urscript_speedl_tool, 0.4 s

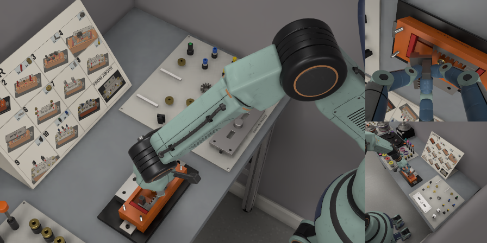R -62 1058 597, -3 93 37, -68 25 -69, 5, tips 0 -12 146, 11 7 146, -5 3 143. Base. Camera 1153, 0 81 58, 100 0 0

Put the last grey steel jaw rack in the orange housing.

speedl(in_tool([-0.002, -0.019, -0.009, -0.32, 0.14, -0.95]), a=5)
rq_move(255)
set_thumb([0.000, 0.000, 0.000])
set_index([0.000, 0.000, 0.000])
set_middle([0.000, 0.000, 0.000])
set_base([0.000, 0.000, 0.000])
